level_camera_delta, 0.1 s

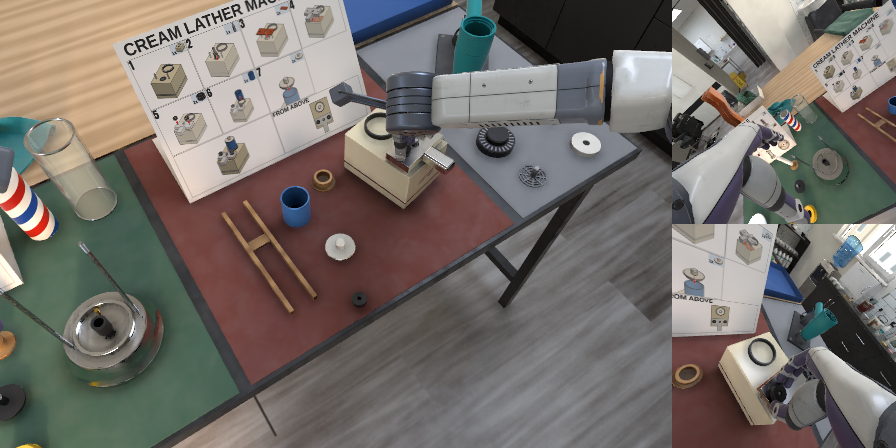R 115 654 577, 0 100 0, 29 0 96, 26, tips 15 27 124, 23 67 125, 6 67 125, -10 40 66, -21 39 60. L -310 385 202, 0 100 0, 54 0 -84, 96, tips 15 12 123, 21 -106 124, 4 -106 125, -13 -107 122, -28 -104 102. Camera 794, 0 84 54, 100 0 0

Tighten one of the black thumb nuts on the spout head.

R500499499500482500501t500499500i500500500m500501500r500500500l501500500 L500500500
